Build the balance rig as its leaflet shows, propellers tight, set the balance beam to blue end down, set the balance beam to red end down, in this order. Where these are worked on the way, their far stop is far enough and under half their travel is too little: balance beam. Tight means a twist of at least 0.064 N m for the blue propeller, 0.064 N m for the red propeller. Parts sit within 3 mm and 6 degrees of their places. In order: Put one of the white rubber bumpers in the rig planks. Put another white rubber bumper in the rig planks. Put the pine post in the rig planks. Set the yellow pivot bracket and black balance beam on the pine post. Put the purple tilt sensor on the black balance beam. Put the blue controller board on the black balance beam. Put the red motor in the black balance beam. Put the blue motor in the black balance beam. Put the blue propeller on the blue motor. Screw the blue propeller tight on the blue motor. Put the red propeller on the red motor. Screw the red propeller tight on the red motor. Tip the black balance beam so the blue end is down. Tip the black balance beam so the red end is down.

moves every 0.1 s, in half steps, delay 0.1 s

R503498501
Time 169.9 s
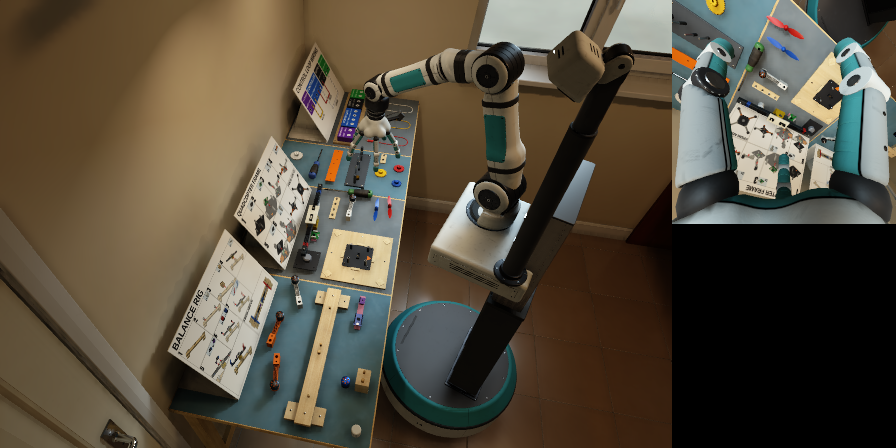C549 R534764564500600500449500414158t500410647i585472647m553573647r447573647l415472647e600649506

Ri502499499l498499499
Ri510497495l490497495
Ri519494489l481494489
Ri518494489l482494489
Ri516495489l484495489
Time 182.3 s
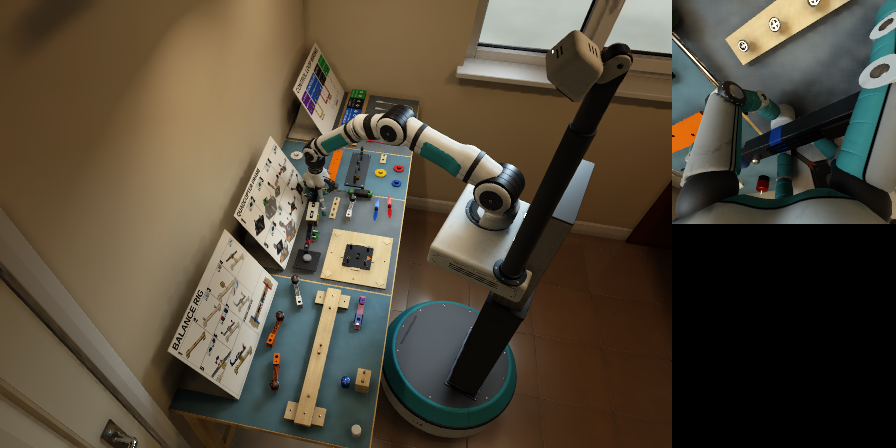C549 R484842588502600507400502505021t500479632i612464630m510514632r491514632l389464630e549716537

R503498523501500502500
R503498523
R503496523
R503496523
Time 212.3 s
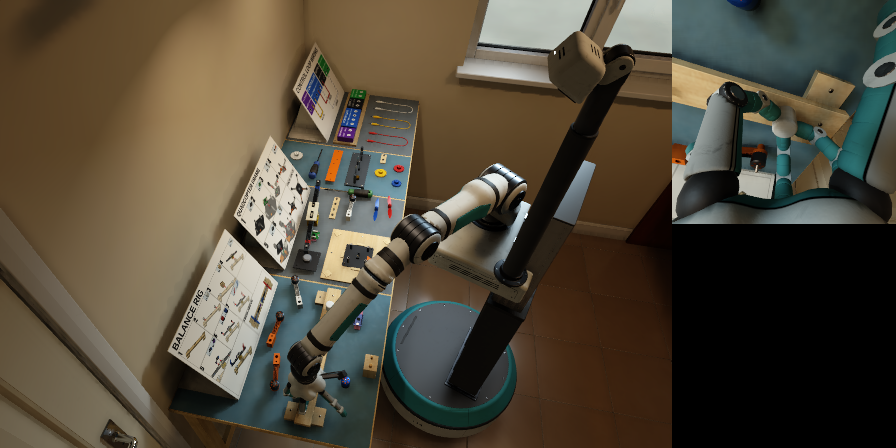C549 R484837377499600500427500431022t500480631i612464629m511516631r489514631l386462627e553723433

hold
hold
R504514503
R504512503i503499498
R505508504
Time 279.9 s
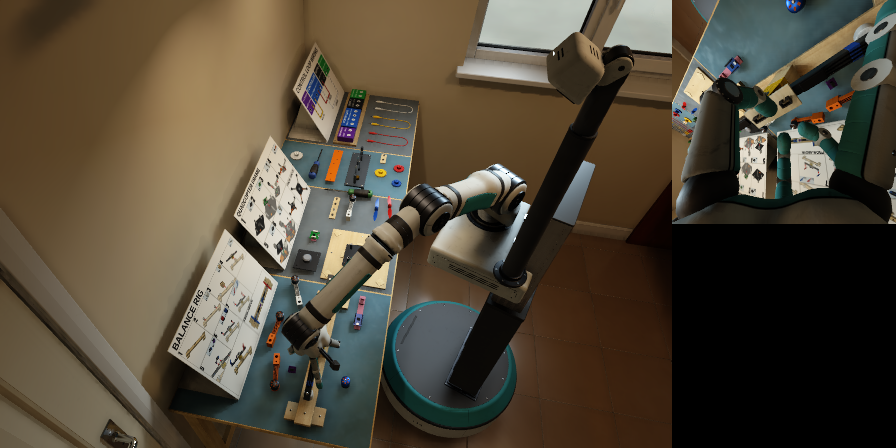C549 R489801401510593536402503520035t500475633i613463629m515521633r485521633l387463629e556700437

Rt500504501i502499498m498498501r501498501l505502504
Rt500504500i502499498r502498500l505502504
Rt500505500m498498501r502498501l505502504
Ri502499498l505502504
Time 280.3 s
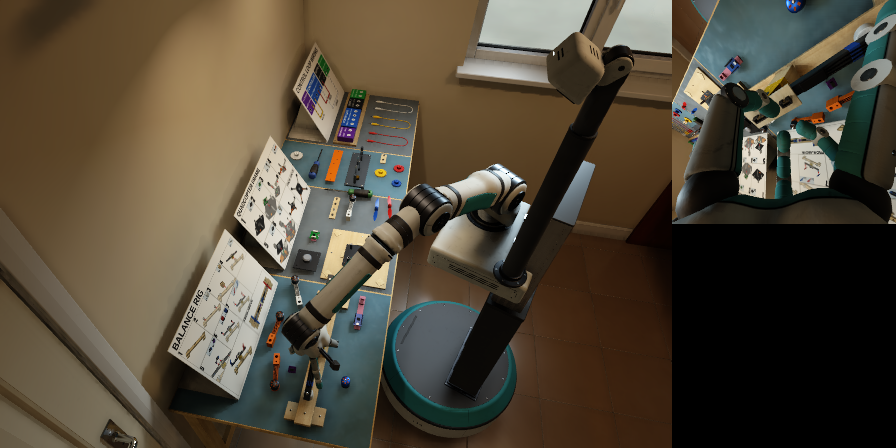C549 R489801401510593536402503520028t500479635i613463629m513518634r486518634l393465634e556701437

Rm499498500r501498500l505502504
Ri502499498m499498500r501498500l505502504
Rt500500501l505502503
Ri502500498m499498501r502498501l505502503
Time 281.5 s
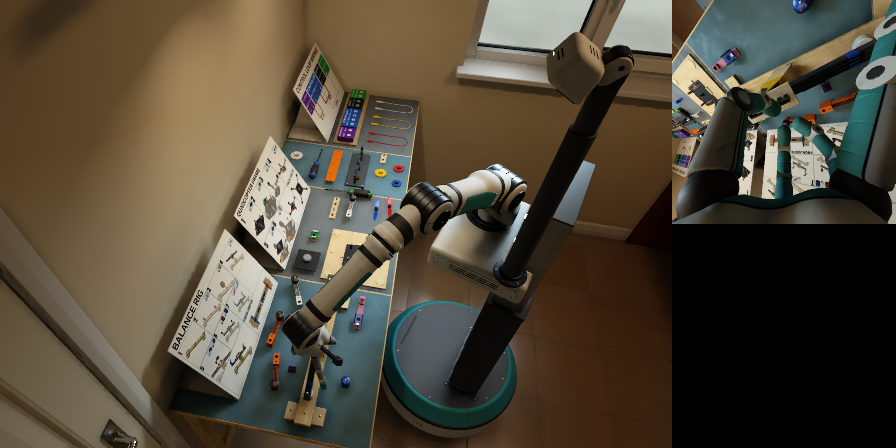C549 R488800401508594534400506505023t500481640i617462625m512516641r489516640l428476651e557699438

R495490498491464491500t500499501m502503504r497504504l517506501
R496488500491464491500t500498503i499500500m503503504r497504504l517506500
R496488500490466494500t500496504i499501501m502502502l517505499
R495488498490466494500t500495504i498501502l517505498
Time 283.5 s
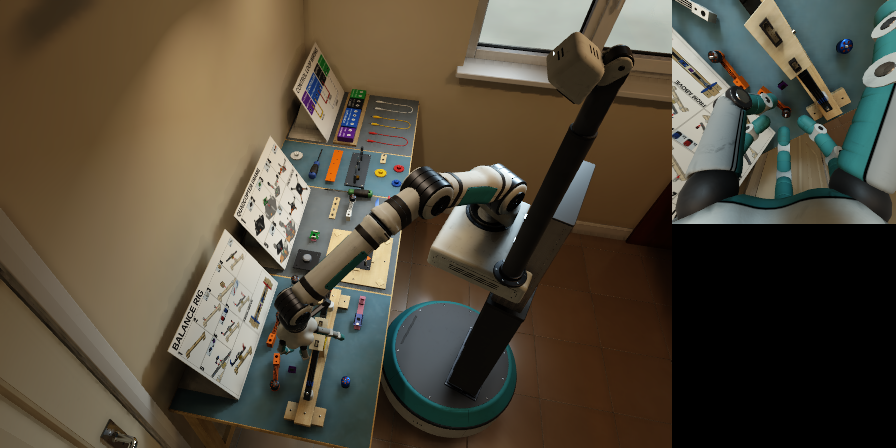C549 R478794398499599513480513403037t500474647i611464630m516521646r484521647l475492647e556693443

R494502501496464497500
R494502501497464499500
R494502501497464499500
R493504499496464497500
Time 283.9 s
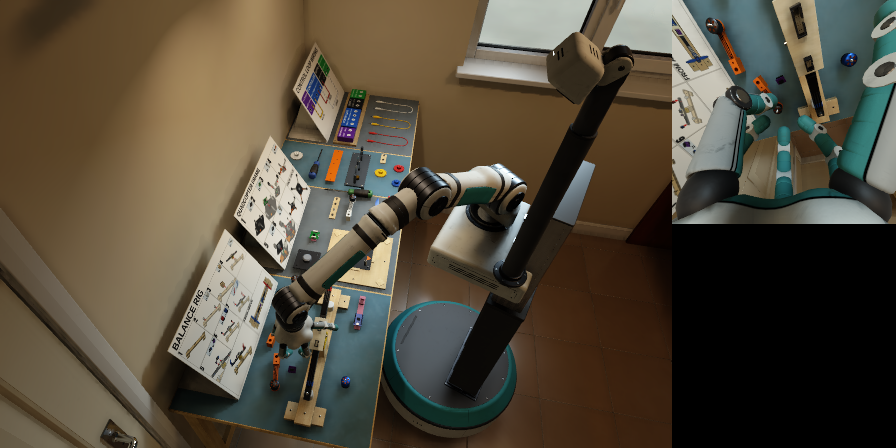C549 R475796397498599511508511401037t500474647i611464630m516521646r484521647l475492647e555694444

R492502497496464497500
R492502497496464497500
R493500499496462497500
R493502499497462499500
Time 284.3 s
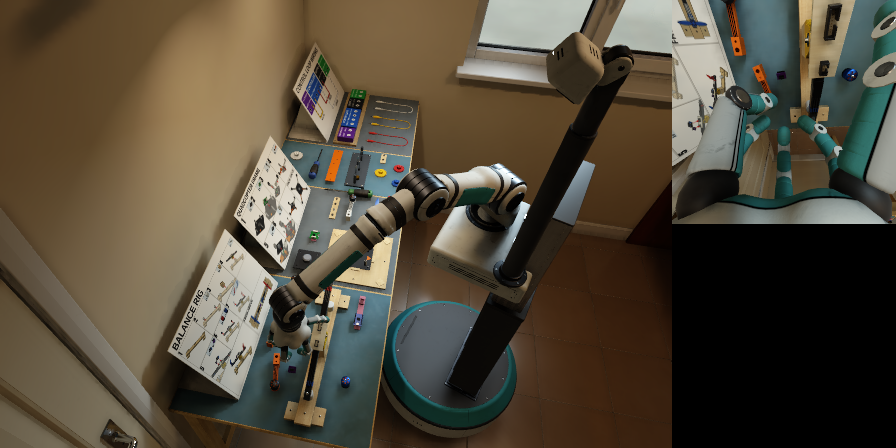C549 R473797396498600507536508407037t500474647i611464630m516521646r484521647l475492647e554695444

R493504499497464499500
R493504499496464497500
R493502499496464497500
R493500499496464497500
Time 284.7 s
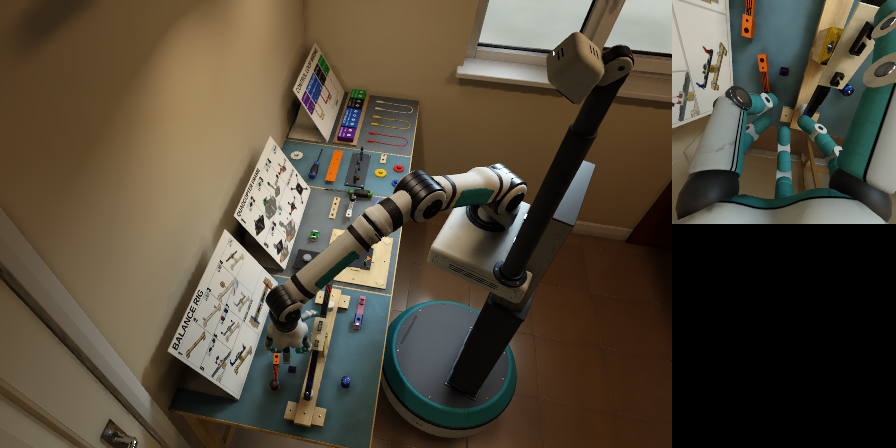C549 R471798396498600504561505421037t500474647i611464630m516521646r484521647l475492647e553697445

R492500497496464497500
R492502497496466497500
R493502499497470499500
R496502502497474499500
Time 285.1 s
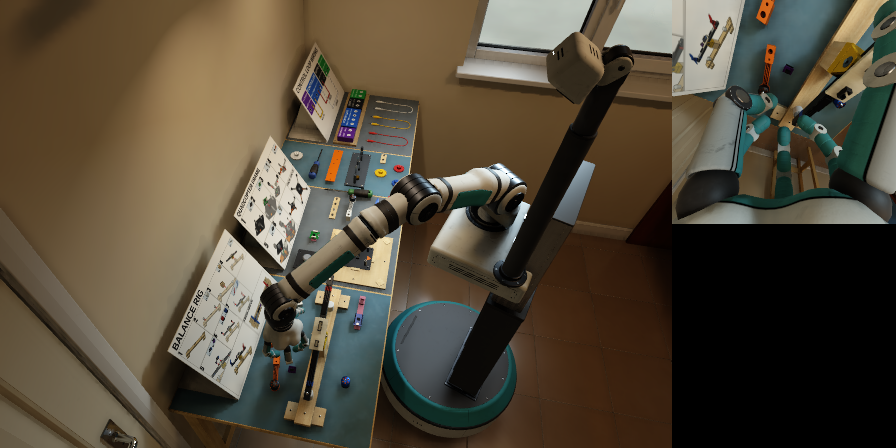C549 R468799395499600501580501441037t500474647i611464630m516521646r484521647l475492647e551700445

R498500501497480499500
R498498501499486498500
R501496502500494500500
hold
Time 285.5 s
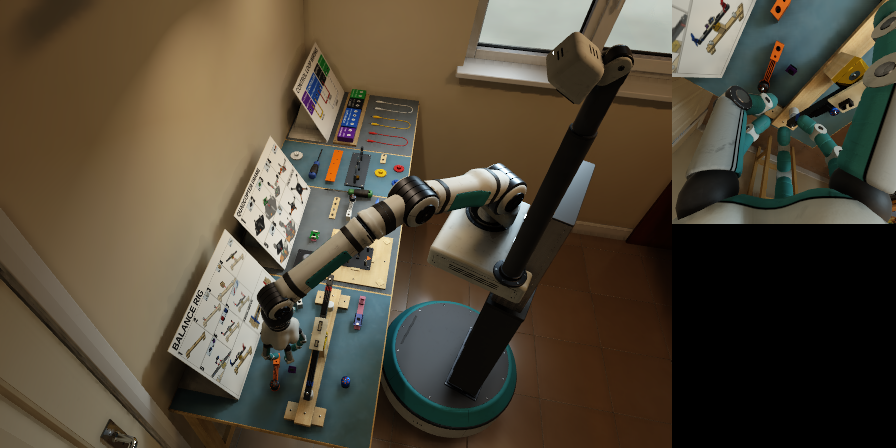C549 R467799395500600500589500455037t500474647i611464630m516521646r484521647l475492647e550702445

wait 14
R504498500
hold
R504496500
hold
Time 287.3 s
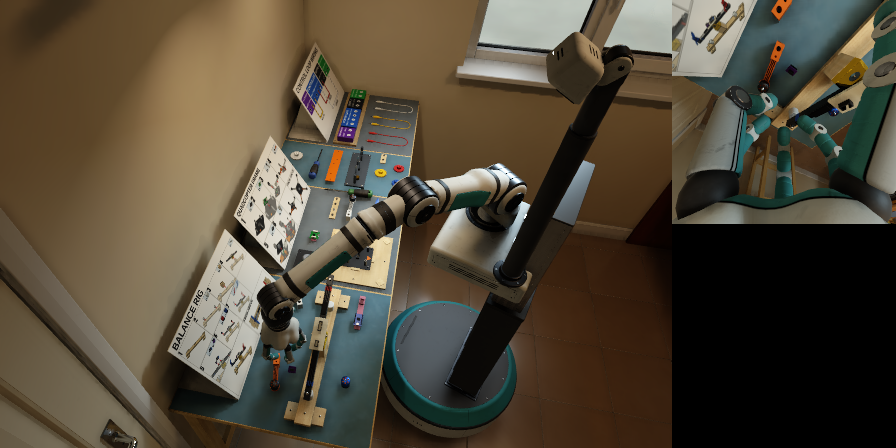C549 R467799395500600500589500455037t500474647i611464630m516521646r484521647l475492647e550702445

hold
hold
R503510501
R501524502
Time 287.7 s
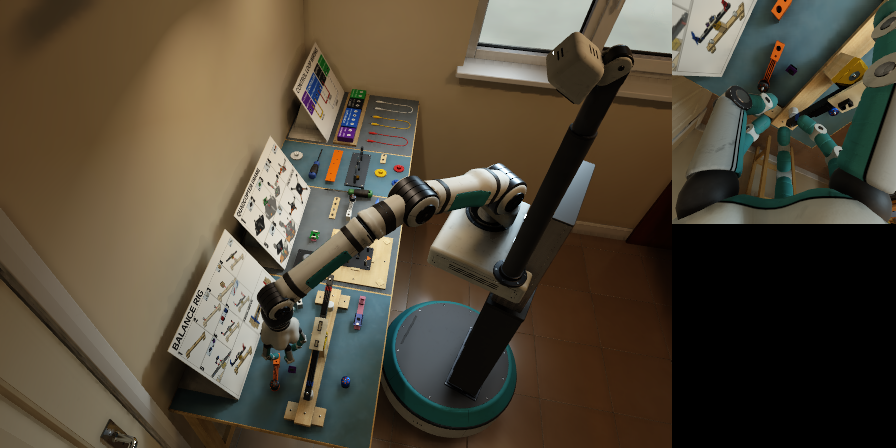C549 R467799395500600500589500455037t500474647i611464630m516521646r484521647l475492647e550702445

R500538500
R500550500
R503562501
R505568504
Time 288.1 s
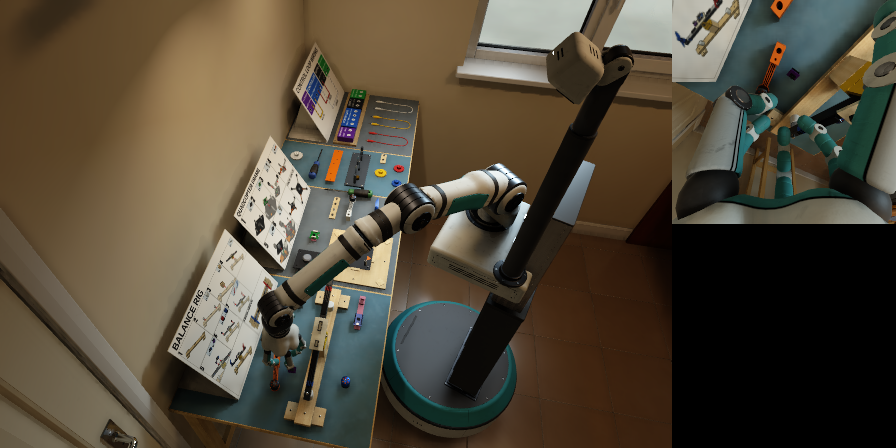C549 R467809395500600500589500455037t500474647i611464630m516521646r484521647l475492647e548707444

R506570508
R506568508
R510558506
R512546505
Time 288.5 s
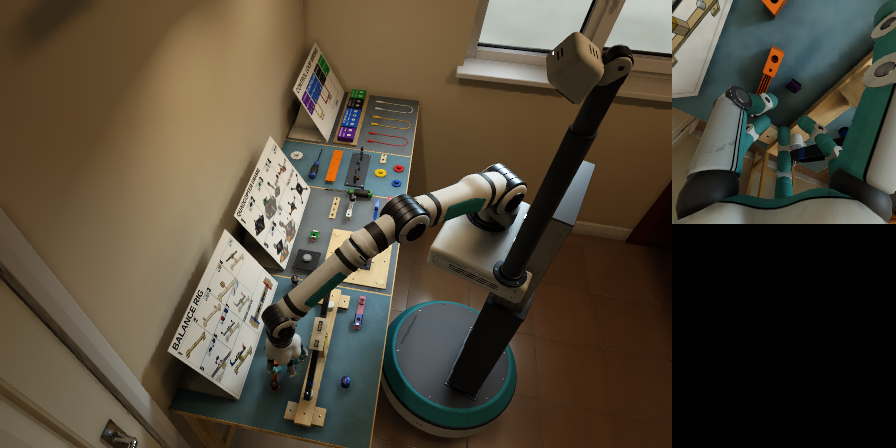C549 R467825396500600500589500455037t500474647i611464630m516521646r484521647l475492647e546716444

R510534506
R507524505
R504512503
hold
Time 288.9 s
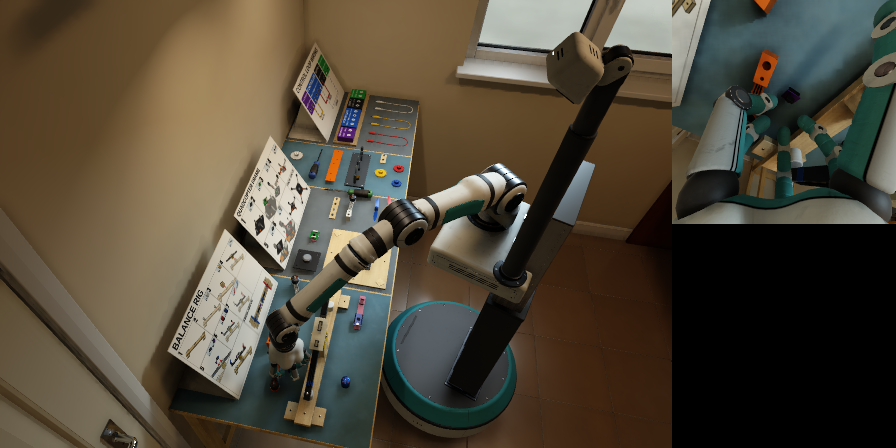C549 R469833397500600500589500455037t500474647i611464630m516521646r484521647l475492647e546720443

hold
hold
R504502503
R504506503
R505512504500498500500
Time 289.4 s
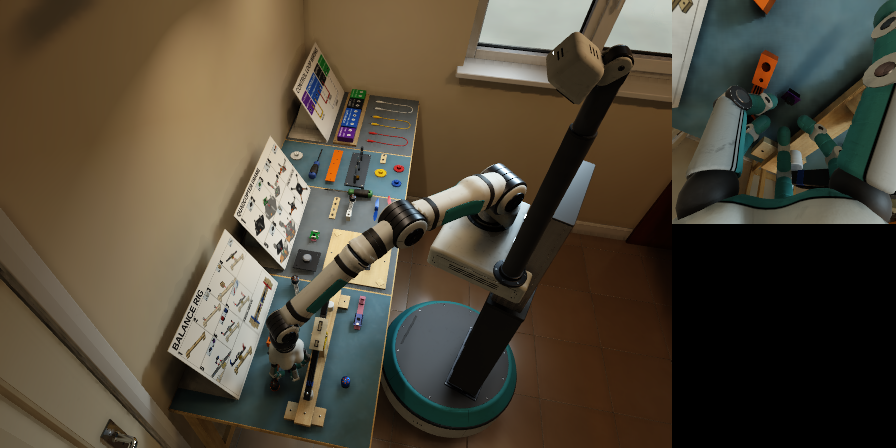C549 R469834397500600500589500455037t500474647i611464630m516521646r484521647l475492647e546721443

R506516504
R506518504
R505520504
R505520506500498500500
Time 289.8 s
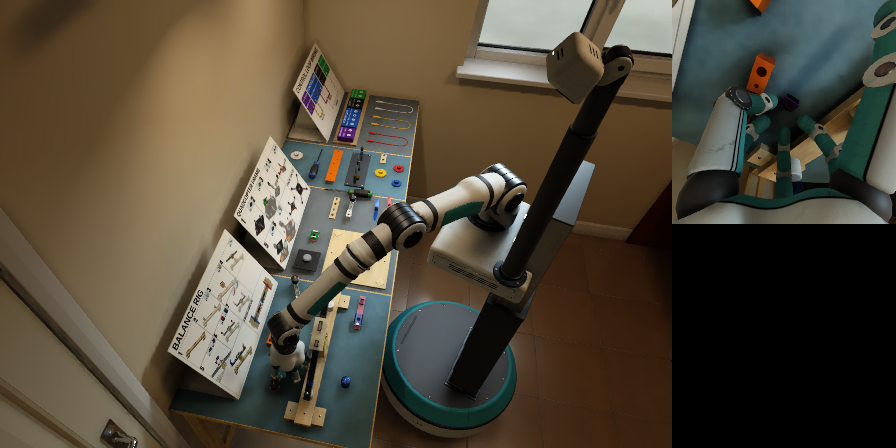C549 R469838398500600500590500456037t500474647i611464630m516521646r484521647l475492647e545723443

R505516504
R505508502
R505506502
hold
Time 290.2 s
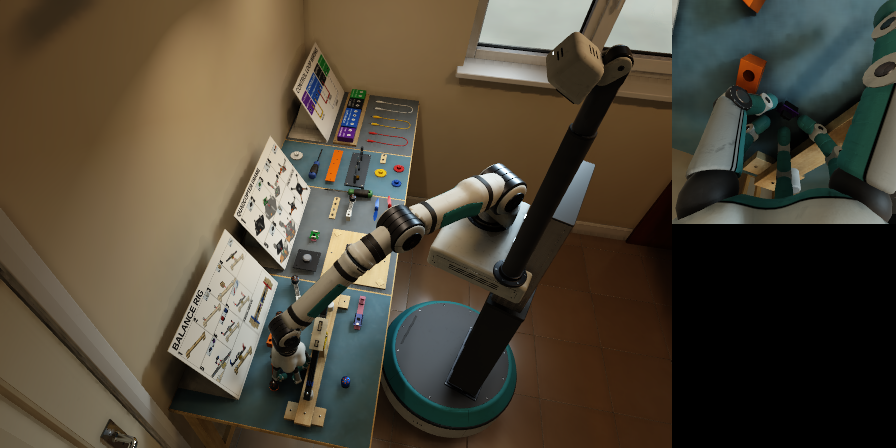C549 R470841398500600500590500456036t500474646i611464630m516521646r484521647l475492647e545725443

Rm500501501
Rm501503501
Rm501504501
Rm501505501
R505500502
R506500504m501506502
Rm502506502
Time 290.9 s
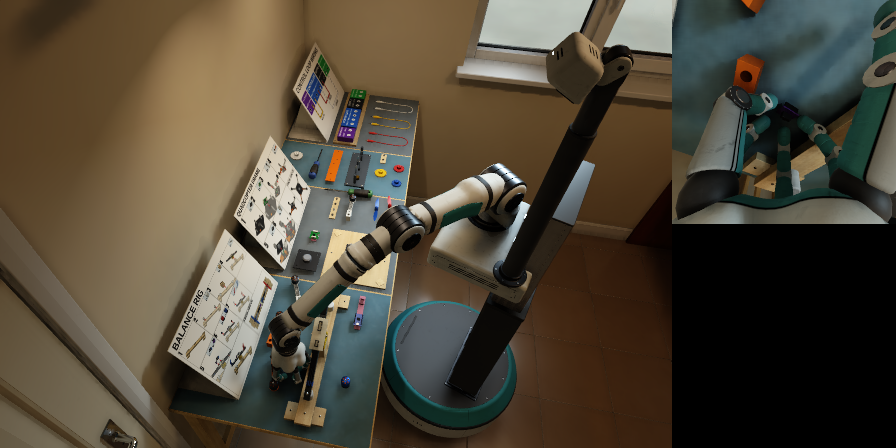C549 R470842398500600500590500456036t500474646i611464630m515521646r484521647l475492647e545726443

Rm503506502
Rm505505502
Rm506505501
Rt500506500m503501501
Rm497493500
hold
Rm496494500
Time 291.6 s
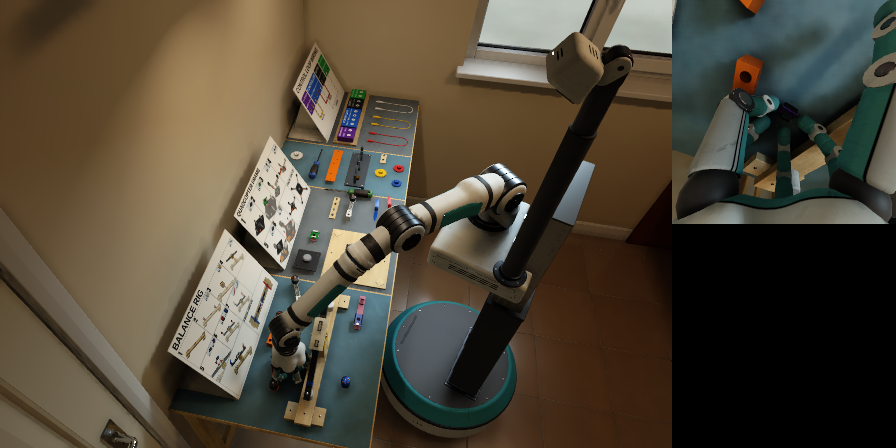C549 R470842399501600500590499456033t500478647i611464630m515520647r484521647l475492647e545725443

Rm495494499
Rm495495499
Rt500501500m496496499
Rt500502500m498499498
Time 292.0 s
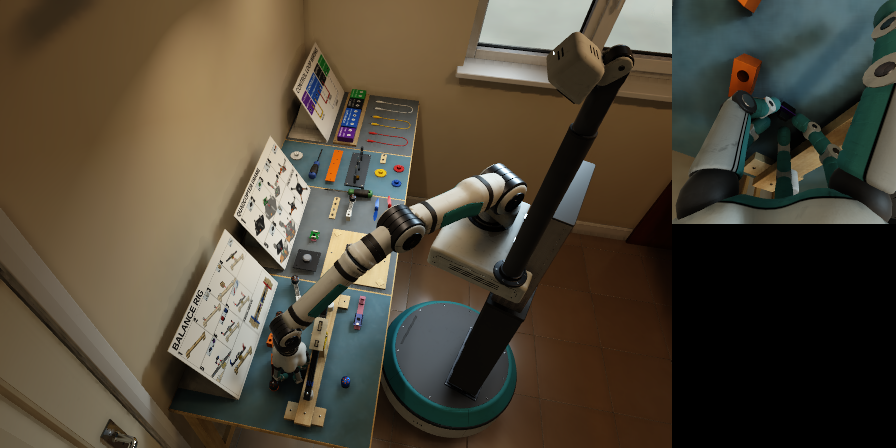C549 R470842399501600500590500456028t500479647i611464630m511514647r484521647l475492647e545725443

Rm500502498
Rt500504499m504506500
R503500501t500504498m505505499
Rm506505500
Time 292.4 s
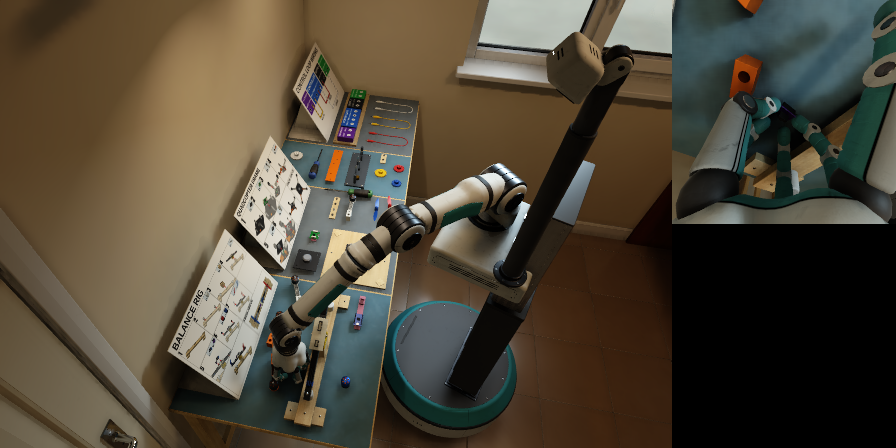C549 R470842399500600500590500456028t500480647i611464630m511517646r484521647l475492647e545725443

Rt500500499m502500500
Rt500498500m499497501l499500500
Rt500497501m496494500
Rm496494500l498500501
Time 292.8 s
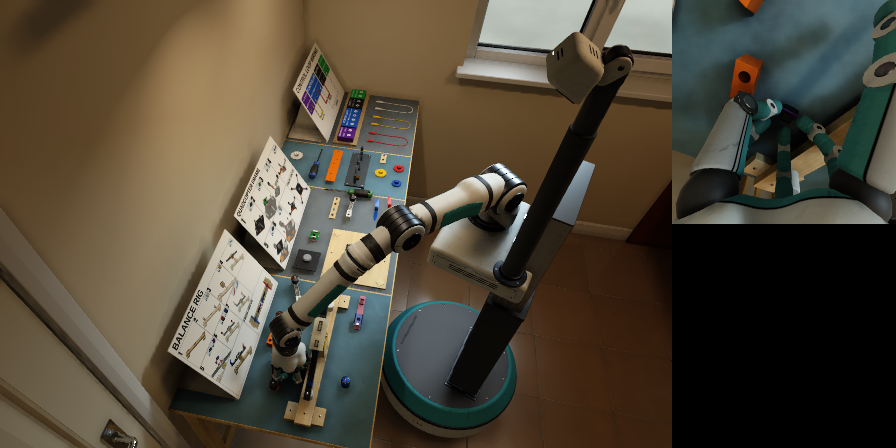C549 R470842398500600500590500456029t500482645i611464630m514519646r485521646l475492646e545725443

Rm496495500r500501501l498500501
Rt500499501m497496500
Rm498498500
Rt500501500m501502499r500500499l501500500
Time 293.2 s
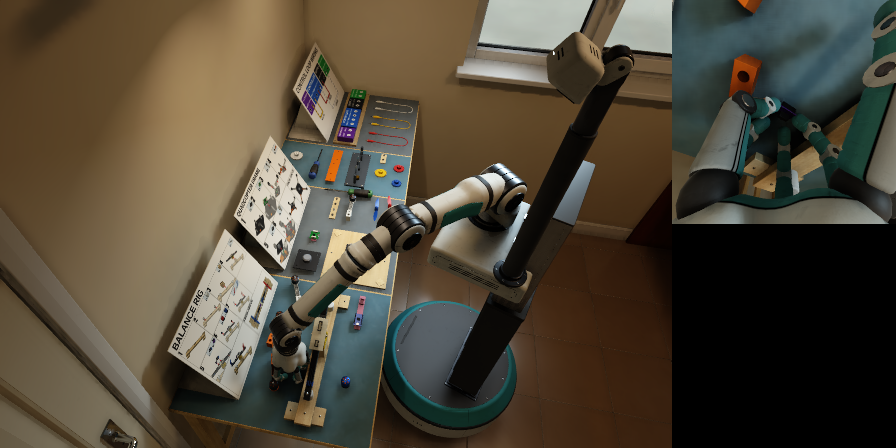C549 R470842399500600500590500456028t500479647i611464630m511515647r484522647l474492647e545725443

R503498501t500503499m504506500
R503494501
R502490499t500503498m503504499l501500499
R500484500t500500499m500499500
